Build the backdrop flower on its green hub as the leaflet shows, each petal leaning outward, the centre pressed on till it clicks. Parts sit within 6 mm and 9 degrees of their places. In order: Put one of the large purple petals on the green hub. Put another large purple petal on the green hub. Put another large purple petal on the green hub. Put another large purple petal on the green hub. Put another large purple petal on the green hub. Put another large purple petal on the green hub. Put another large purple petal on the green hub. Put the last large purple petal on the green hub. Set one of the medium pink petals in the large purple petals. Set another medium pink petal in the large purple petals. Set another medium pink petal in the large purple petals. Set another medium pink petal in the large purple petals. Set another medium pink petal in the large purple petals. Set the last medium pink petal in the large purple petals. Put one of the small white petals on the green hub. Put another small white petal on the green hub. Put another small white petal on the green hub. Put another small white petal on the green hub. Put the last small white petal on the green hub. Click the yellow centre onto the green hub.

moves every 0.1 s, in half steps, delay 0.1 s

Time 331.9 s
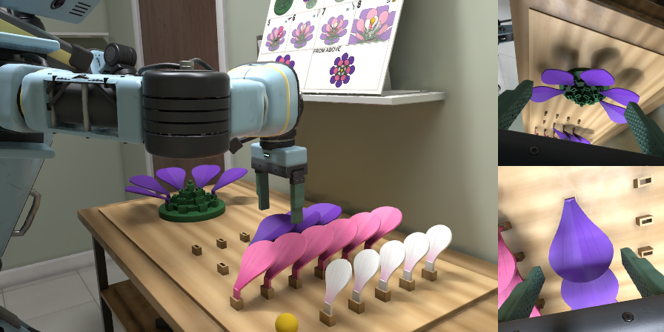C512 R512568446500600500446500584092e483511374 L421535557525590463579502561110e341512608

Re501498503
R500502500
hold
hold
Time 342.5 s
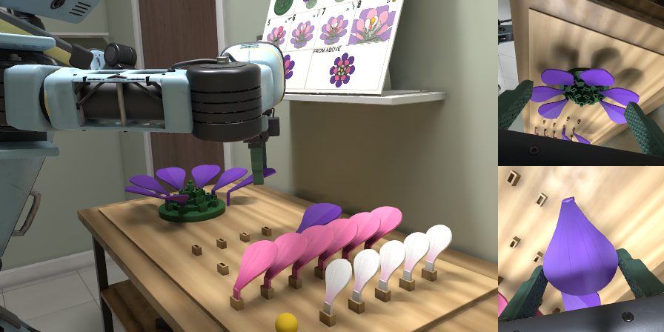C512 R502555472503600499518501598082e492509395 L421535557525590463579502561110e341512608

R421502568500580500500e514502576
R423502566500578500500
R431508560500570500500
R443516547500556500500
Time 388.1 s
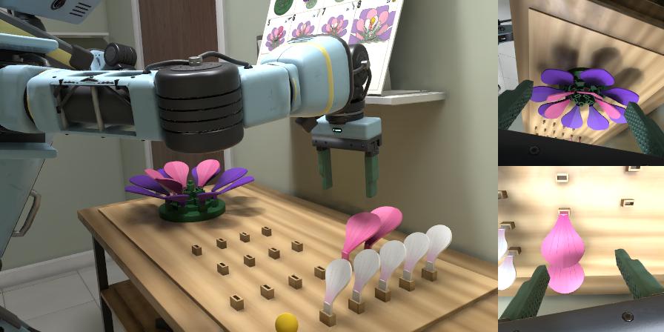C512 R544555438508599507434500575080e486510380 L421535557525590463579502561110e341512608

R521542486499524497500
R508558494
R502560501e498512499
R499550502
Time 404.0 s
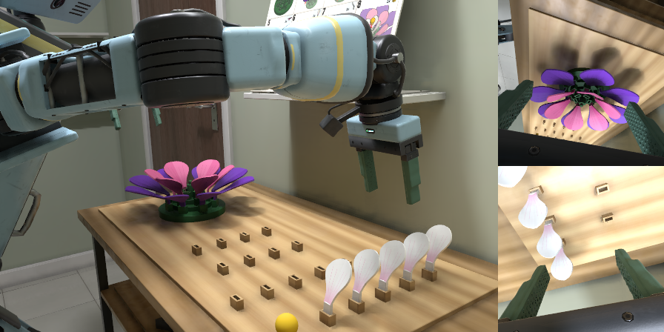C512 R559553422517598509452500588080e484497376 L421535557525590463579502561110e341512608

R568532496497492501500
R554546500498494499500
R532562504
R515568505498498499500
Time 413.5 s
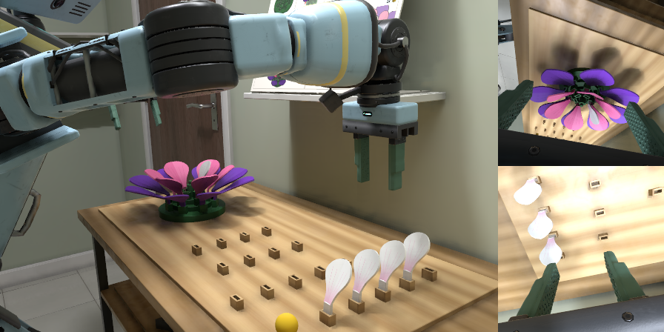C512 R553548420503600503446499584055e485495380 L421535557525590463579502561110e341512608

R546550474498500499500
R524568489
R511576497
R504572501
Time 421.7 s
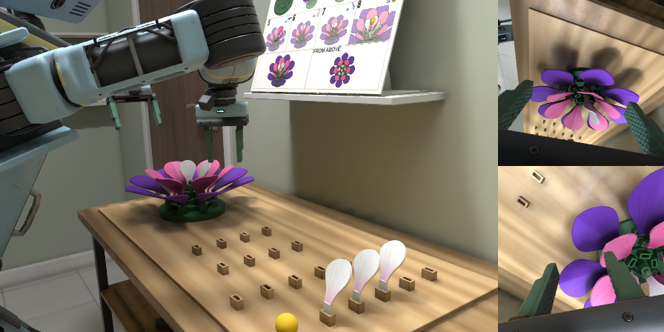C512 R487550493500600504401500513055e493486414 L421535557525590463579502561110e341512608

R579500394498530499500e483518400
R579500394498530499500e478516409
R580500397498530499500e475516419
R580500397498530499500e474516429
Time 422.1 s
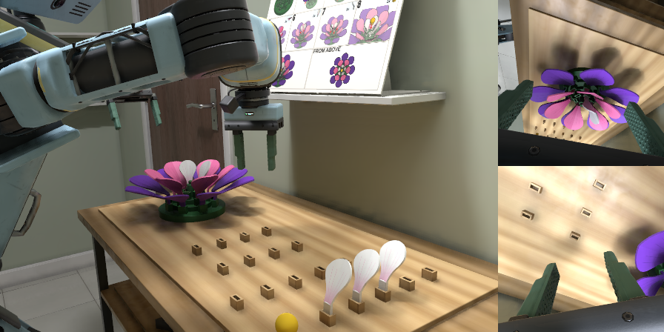C512 R504550470501600504407500536055e489489392 L421535557525590463579502561110e341512608

R578500396500530500500e473518437
R579500394500530500500e473518444
R579500394498530499500e476514455
R578498396498530499500
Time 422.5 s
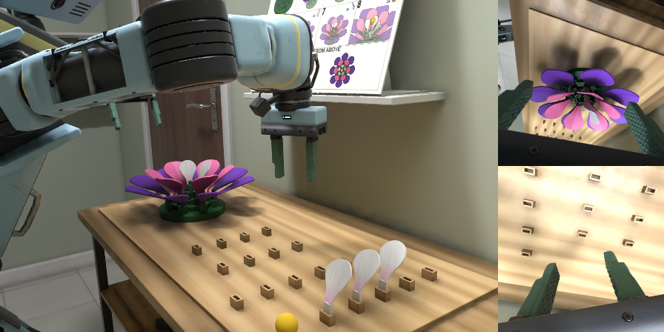C512 R522550446502600503417500556055e484493377 L421535557525590463579502561110e341512608

R578500396498530499500
R578500396498530499500
R575500400498528499500
R567506412498526499500e499500502
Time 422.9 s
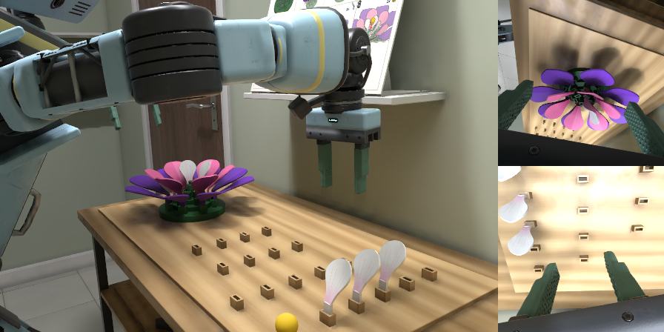C512 R539550423502600502433500574055e480496371 L421535557525590463579502561110e341512608

R556516427498522499500e504498508
R539536454499514497500
R522558475501506498500
R509570490500502500500
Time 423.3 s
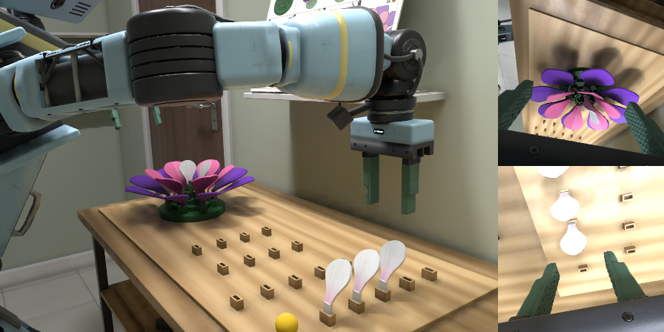C512 R551554407502600501445500584055e481497372 L421535557525590463579502561110e341512608

R503572499
R501558503
R502540501
R500520500
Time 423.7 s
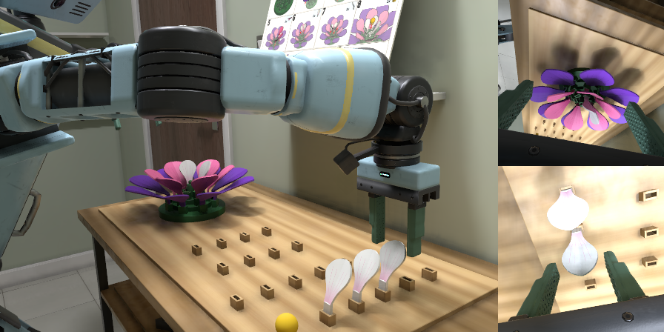C512 R553569406502600501446500584055e482502373 L421535557525590463579502561110e341512608

R499506502
hold
hold
R500500500500500500460
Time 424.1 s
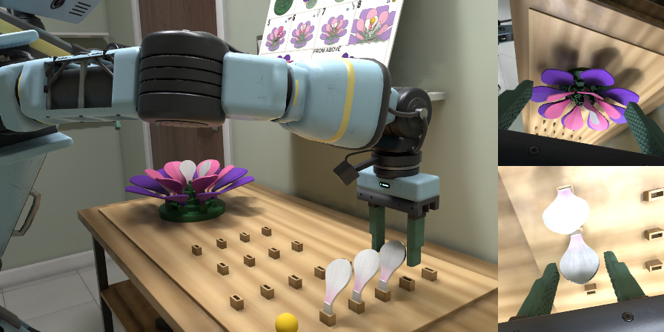C512 R553572406502600501446500584055e482503374 L421535557525590463579502561110e341512608

R500500500500500500460
R500500500500500500460
R500500500500500500490
R500498500500500500490
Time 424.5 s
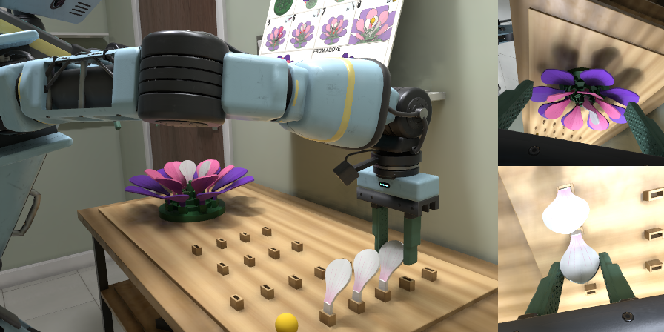C512 R553572406502600501446500584043e482503374 L421535557525590463579502561110e341512608

R500484500500500500490
R500468500
R500446500
R497428501e497474497 Le500498500
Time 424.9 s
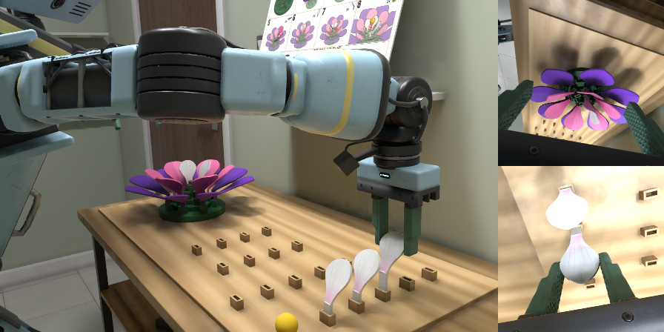C512 R553567406502600501446500584043e482502373 L421535557525590463579502561110e341512608

R491414510500494500500e495470496
R478410523500486500500e494474494
R459416546499472502500e492478493
R441428568499458502500e490480493
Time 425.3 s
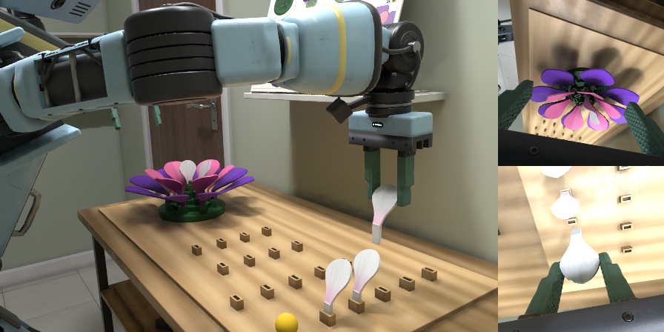C512 R549548409502600501440500580043e481496372 L421535557525590463579502561110e341512608

R426450584500448500500e492484493
R417472594502442501500
R414490597502440501500
R413500599501438503500
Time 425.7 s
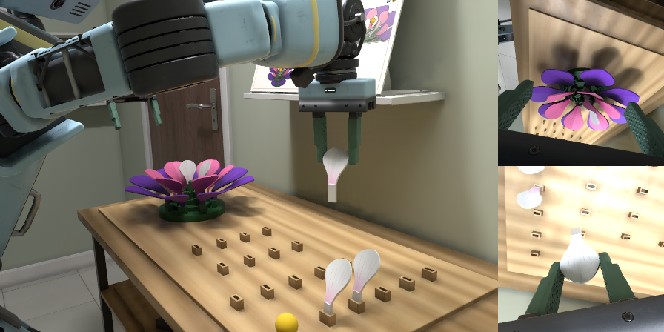C512 R532538428502600502413501549043e479493371 L421535557525590463579502561110e341512608

R412502601501438503500
R411502600502438501500e518480535
R411502600502438501500e522478544
R411502600501438503500e527478556
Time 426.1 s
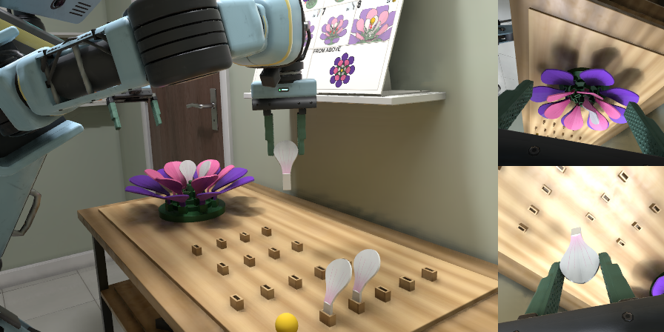C512 R513538450501600503400501505043e482491376 L421535557525590463579502561110e341511608

R411504600501438503500e527476567
R412500601502438501500
R411500598502438501500
R412502596501440503500
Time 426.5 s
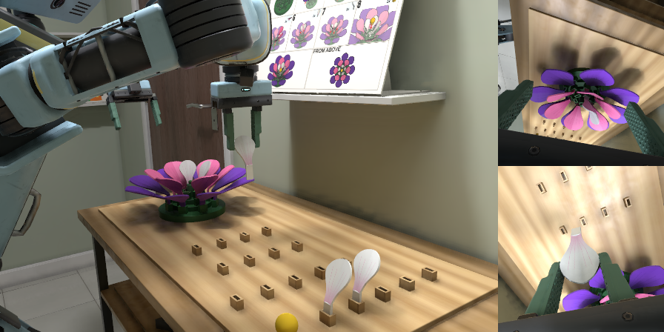C512 R493538472499600503409500458043e488485390 L421535557525590463579502561110e341511608

R411502598501440503500e516478603
R413500599501440503500e510480610
R414498597502440501500e502484616
R413500599502440501500e495490618
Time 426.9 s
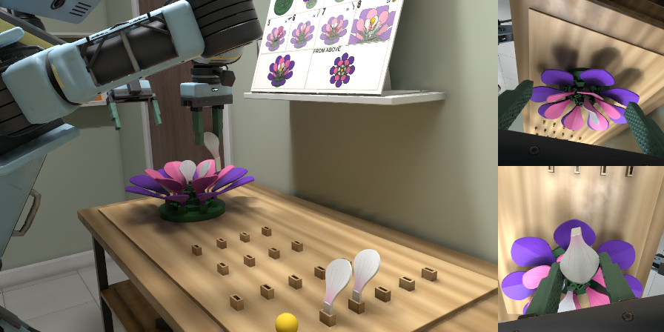C512 R474538493496600502438499422043e492481413 L421535557525590463579502561110e341512608

R412502596501440503500e488500622
R417504592501442503500e479502617
R430516579502450501500
R446536559502462501500
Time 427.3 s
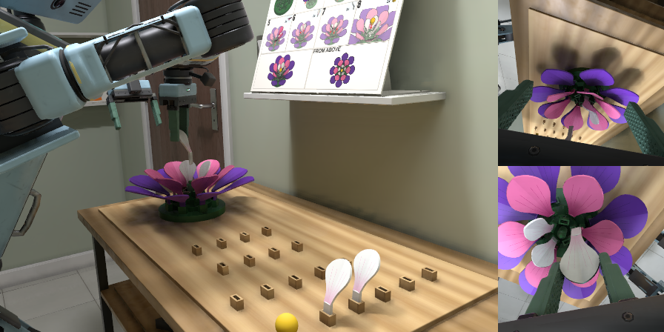C512 R455539514495600500478499402043e489480440 L421535557525590463579502561110e341511608

R466556536502476501500
R486566519500490500500
R496558507500496500500
R499544502e503520505
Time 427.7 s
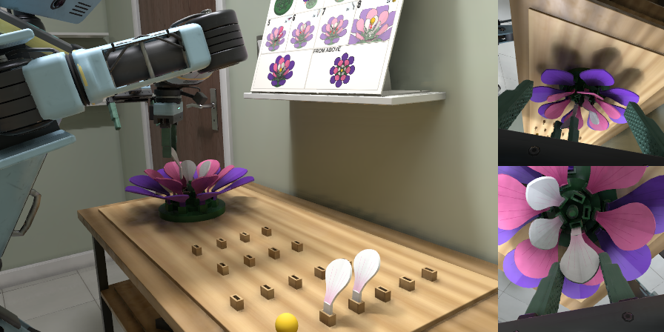C512 R448551521494600499494499400043e486487452 L421535557525590463579502561110e341512608

R500524500e499502502
hold
hold
hold
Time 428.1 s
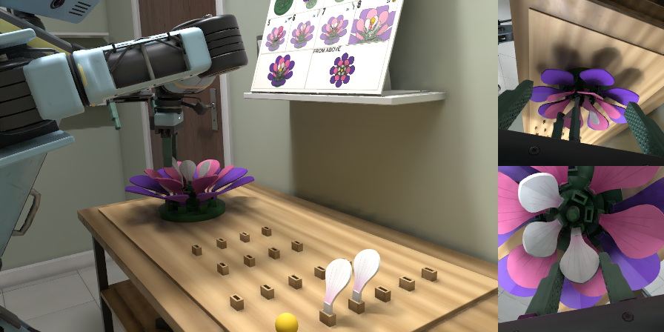C512 R448556521494600500494499400043e486489453 L421535557525590463579502561110e341511608

R501504498
R498508499
R498512499
R500516500
R500522500498500499500
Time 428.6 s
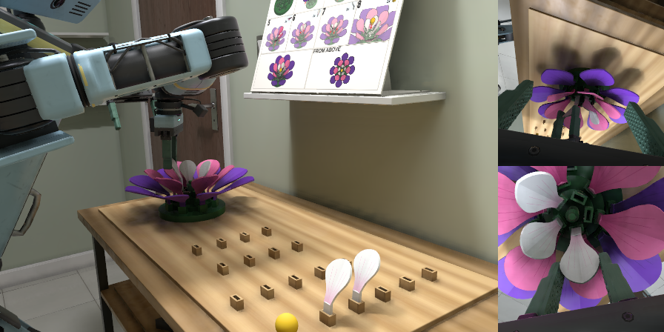C512 R448557521494600499494499400043e486490453 L421535557525590463579502561110e341511608

R498522499499500497500
R498514499
R500506500
hold
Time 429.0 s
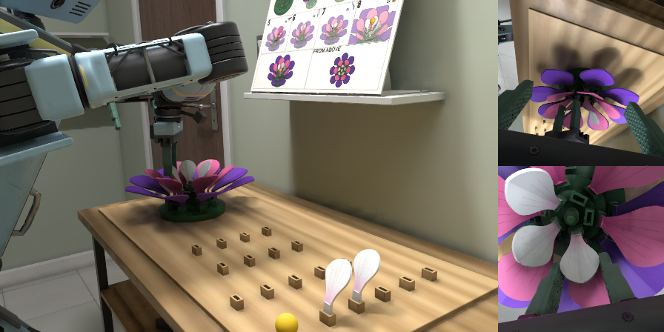C512 R448561521496600499494499400043e486492454 L421535557525590463579502561110e341511608

R500500500
R500500500500500500514
R500500500500500500512
hold
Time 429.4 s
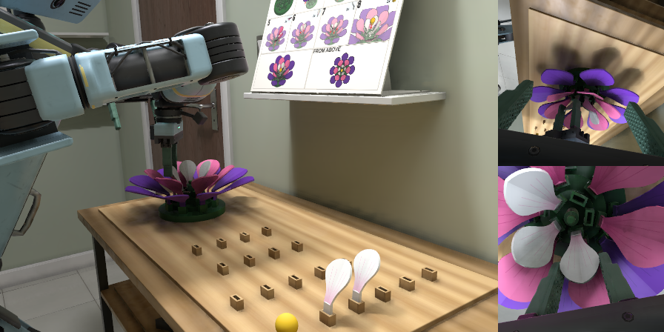C512 R448562521495600499494499400047e486492454 L421535557525590463579502561110e341511608

hold
R500496500
R500476500
R503454499
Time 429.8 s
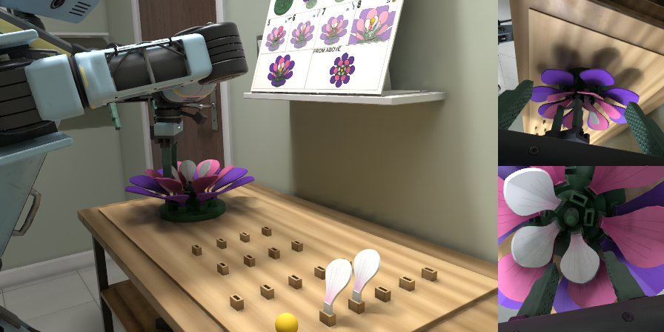C512 R448561521495600499494499400055e486492454 L421535557525590463579502561110e341511608

R510432488500506500500
R518422474500516500500e506456460
R536438452500530500500e513460437
R553464430500542500500e521474412
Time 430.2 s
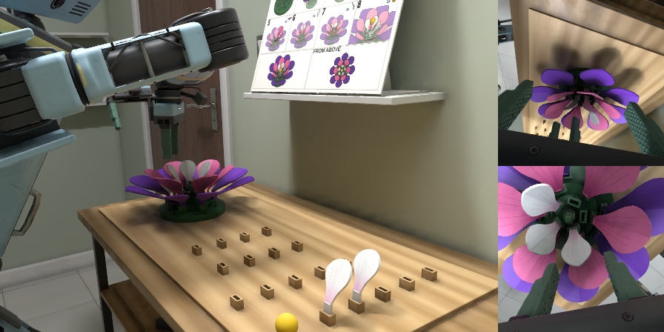C512 R450548518495600499489499401055e487485449 L421535557525590463579502561110e341511608

R567484412500552500500e523488390
R575496400498558499500e519496378
R579500394498560499500e512506374
R578500396500560500500e501510375
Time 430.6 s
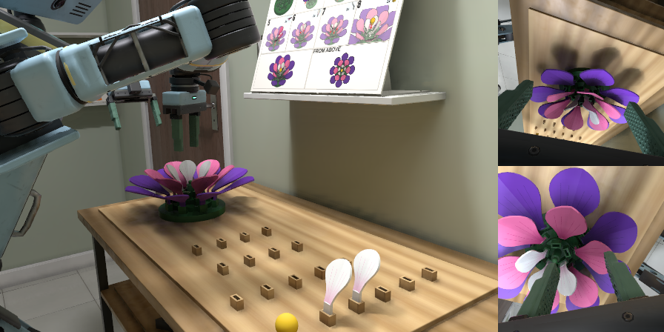C512 R464543500496600501452499412055e492482426 L421535557525590463579502561110e341512608

R578500396500562500500e490512376
R579500394498562499500e482520381
R578500396498560499500e475522392
R578500396498560499500e469524398
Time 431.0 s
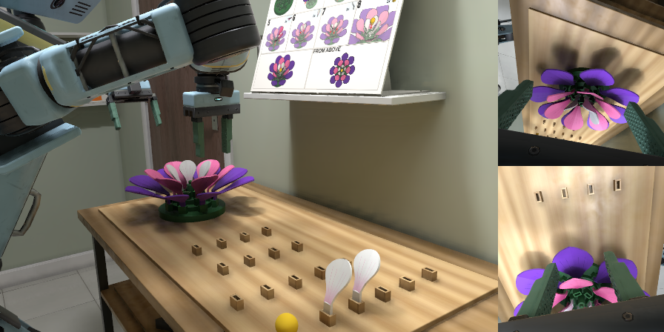C512 R482543476497600503417499444055e490485398 L421535557525590463579502561110e341512608

R580500397498562499500e464526405
R580500397498562499500e462524419
R581500395498562499500
R581500395499562497500
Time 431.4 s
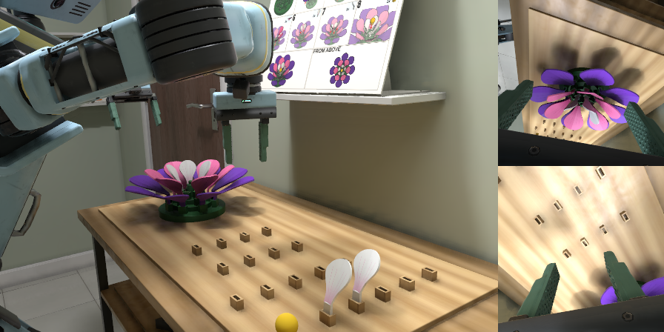C512 R499543454498600504401499488055e482490376 L421535557525590463579502561110e341512608

R581500395498562499500
R581500393498562499500
R581500395498560499500
R578500396498560499500
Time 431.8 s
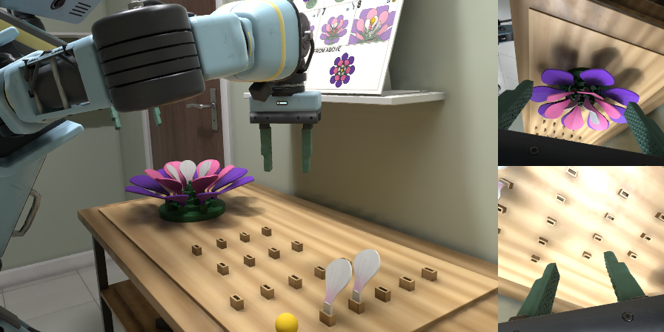C512 R517543430500600503406499535055e475497364 L421535557525590463579502561110e341512608

R577508398496560499500e487506488
R576520404498558499500e494500494
R565538419499548497500
R548556439498534499500
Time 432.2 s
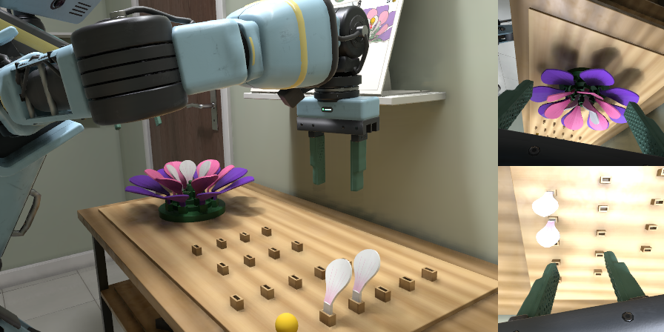C512 R534545408501600502432499573055e472499360 L421535557525590463579502561110e341511608

R530570463498520499500
R515574486499510497500
R505574497
R502568501
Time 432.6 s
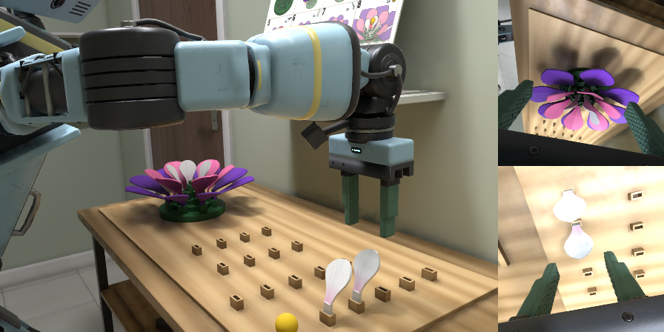C512 R541559398502600501446500584055e472502361 L421535557525590463579502561110e341511608

R502550501
R499532502
R499516502
hold
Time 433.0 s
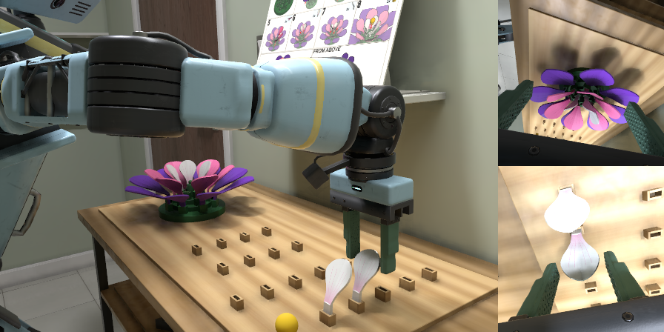C512 R541571398502600501446500584055e473504361 L421535557525590463579502561110e341511608

hold
R500500500500500500460
R500500500500500500460
R500500500500500500460
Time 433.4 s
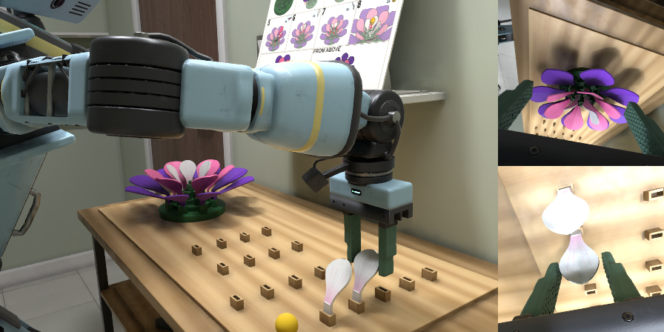C512 R541572398502600501446501584044e473504361 L421535557525590463579502561110e341511608

R500500500500500500490
R500496500500500500490
R500484500500500500490
R500470500
